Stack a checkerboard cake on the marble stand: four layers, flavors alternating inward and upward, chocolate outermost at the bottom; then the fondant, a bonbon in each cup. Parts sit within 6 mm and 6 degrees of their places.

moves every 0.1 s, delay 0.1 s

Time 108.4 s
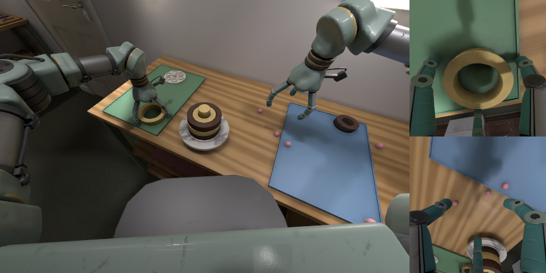C555 R578591353500599511448509415105t500439647i553530647m447531647e629540299 L443622372500600500598500480142t500582647i571459647m429459647e405549314

R569513507497500499500
R569513506497500499500
R569512504497500499500
R570511503
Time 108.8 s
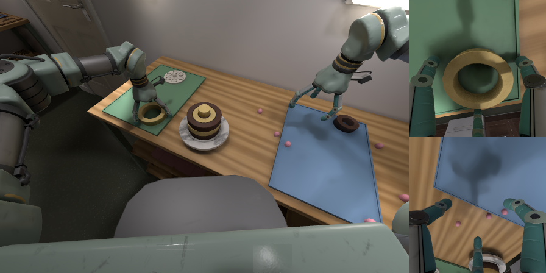C555 R600596356500600507448506415106t500439647i553530647m447531647e635543290 L443622372500600500598500480142t500582647i571459647m429459647e405549314

R570511502498501500500
R570511503498501500500
R570512504498500500500
R568514504498500499500
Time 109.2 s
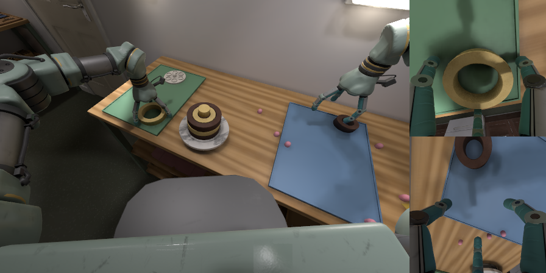C555 R624600357499600504448503415106t500439647i553530647m447531647e638545285 L443622372500600500598500480142t500582647i571459647m429459647e405549314

R566517504498500499500
R557520503498500499500
R546522502
R530520501
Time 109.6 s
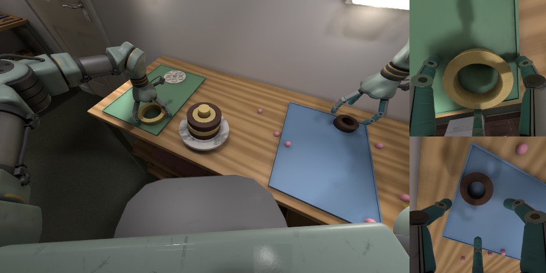C555 R648607359499600501448500415106t500439647i553530647m447531647e636547290 L443622372500600500598500480142t500582647i571459647m429459647e405549314

R517517500500500499500
R507510499
hold
hold
